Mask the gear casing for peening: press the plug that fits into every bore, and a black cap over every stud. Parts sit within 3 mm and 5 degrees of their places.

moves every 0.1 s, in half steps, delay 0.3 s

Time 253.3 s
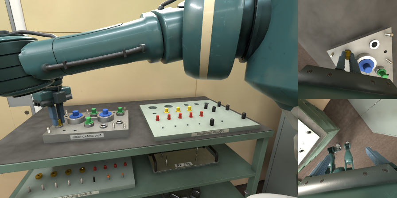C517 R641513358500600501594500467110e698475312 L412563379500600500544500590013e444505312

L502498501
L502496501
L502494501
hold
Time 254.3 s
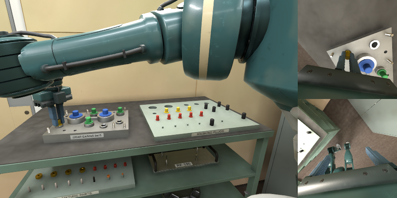C517 R641513359500600501594500467110e698475312 L412562380500600500544500590020e444504312

L500474500
L515460506
L544454516e500498500
L572460527e500502504
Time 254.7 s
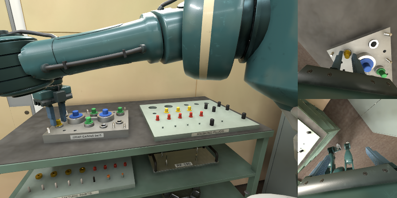C517 R641513359500600501594500467110e698475312 L412560380500600500544500590028e444504312

L589476534e499502511
L597490537e497500517
L598498538e497500526
L600500539e496496532
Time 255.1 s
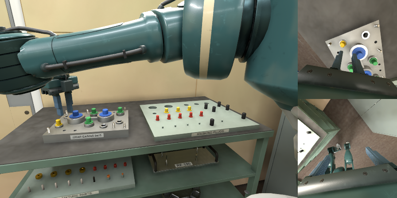C517 R641513359500600501594500467110e698475312 L423552384500600500544500590028e443503313

L600500539e495492541
L598500538e496490548
L598500538e497490554
L600500539e499486559
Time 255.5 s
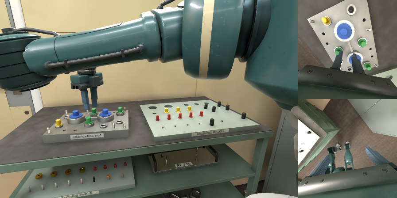C517 R641513359500600501594500467110e698475312 L444551393499600500544500590028e442502319

L600500539e503484568
L600500539
L598500538
L598500538
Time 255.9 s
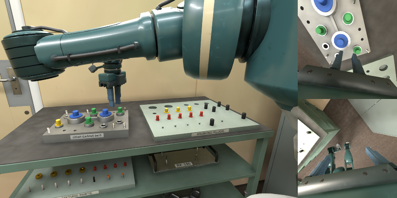C517 R641513359500600501594500467110e698474312 L466551401499600500544500590028e442499332

L598500538
L600502539
L600504539
L592512536
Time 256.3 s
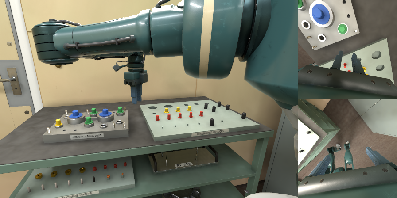C517 R641513359500600501594500467110e698474312 L487551410499600500544500590028e445492351

L585522532
L566530526
L539532516
L515524506
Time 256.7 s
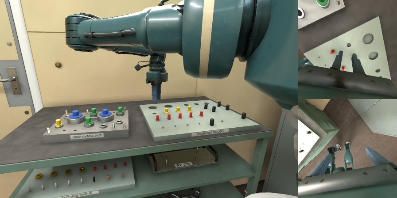C517 R641513359500600501594500467110e698474312 L507553418499600500544500590028e455486370

L503510502
hold
hold
L499522502
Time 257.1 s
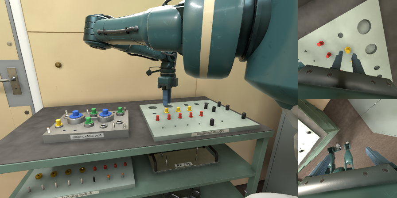C517 R641513359500600501594500467110e698474312 L515559421500600500544500590028e459486375

L499542502
L499542502
L500530500500500500472
L500518500
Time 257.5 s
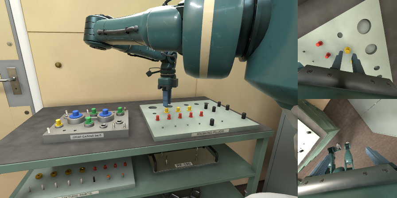C517 R641513358500600501594500467110e698474312 L515562421500600500544500590028e460487376

L500508500
hold
hold
hold
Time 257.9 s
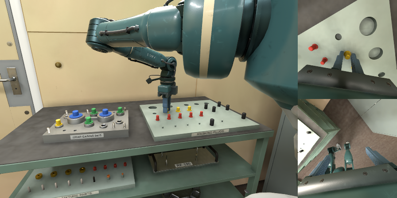C517 R641513359500600501594500467110e698474312 L515567422500600500544500590015e460488377

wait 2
L500482500
L496462500
L477442496
L452434491
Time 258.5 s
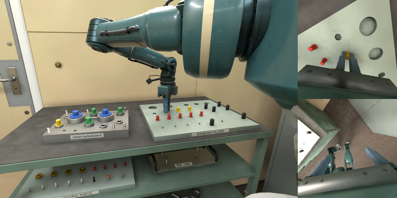C517 R641513359500600501594500467110e698474312 L515567421500600500544500590013e460487376

L427440486
L410454484
L401468483
L397478483
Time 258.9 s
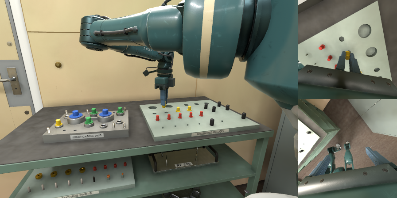C517 R641513359500600501594500467110e698474312 L508554420500600501544499590013e453487367

L395486482e473528427
L394492481e478534430
L395498482
L395500482
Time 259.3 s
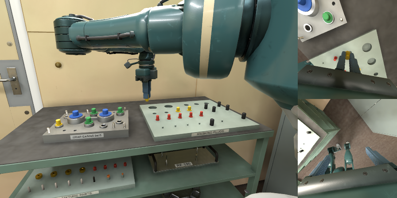C517 R641513359500600501594500467110e698475312 L487548416500600500544500590013e445492351

L394502481
L394500481500500500500
L394500481e496516466
L395500482e499516474
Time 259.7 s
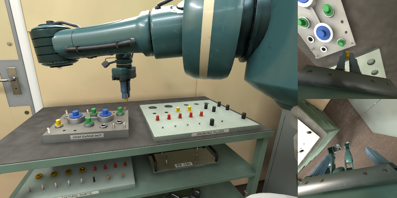C517 R641513359500600501594500467110e698475312 L464547412500600500544500590013e443497338

L395500482e499510481
L395502482e499502486
L395508482e499500493
L397514483e500500504
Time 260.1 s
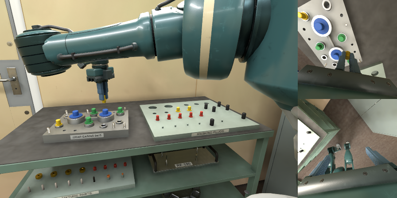C517 R641513359500600501594500467110e698474312 L441547407501600500544500590013e442500332

L405524485
L420534487
R500500500 L448536491
L472532496
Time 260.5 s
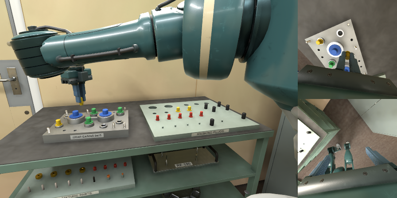C517 R641513359500600501594500467110e698475312 L419550403501600500544500590013e442500332

L488520500
hold
hold
hold
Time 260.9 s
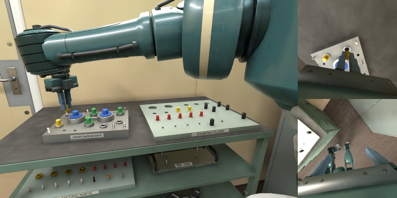C517 R641513359500600501594500467110e698475312 L408557400501600500544500590013e442499334

L503508499
L503516499
L503522499
L500526500
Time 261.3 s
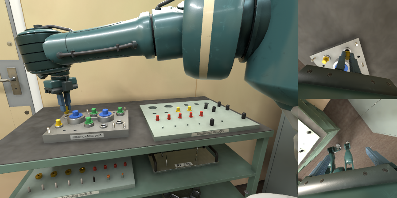C517 R641513359500600501594500467110e698475312 L409558401500600500544500590013e442499334

L500528500e502508501
L500528500
L500526500
L500526500
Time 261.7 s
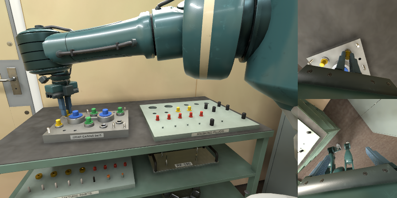C517 R641513358500600501594500467110e698475312 L409563400500600500544500590013e442500334

L500514500
L500498500
L502496501
L502496501
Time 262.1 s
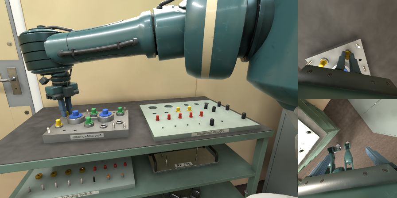C517 R641513358500600501594500467110e698475312 L409563400500600500544500590013e442500334

hold
hold
L502496501500500500515
hold
hold
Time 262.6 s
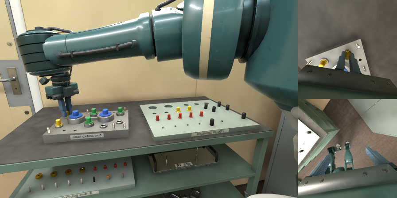C517 R641513359500600501594500467110e698475312 L409563400500600500544500590013e442500334

hold
L500490500
L500472500
L517458503
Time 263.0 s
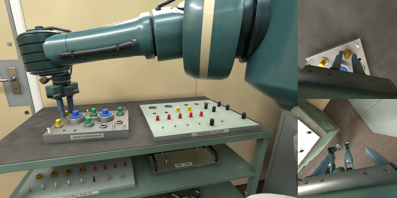C517 R641513359500600501594500467110e698475312 L409562400500600500544500590028e442500334

L546454508e499504490
L574460512e500510488
L591476517
L602490519
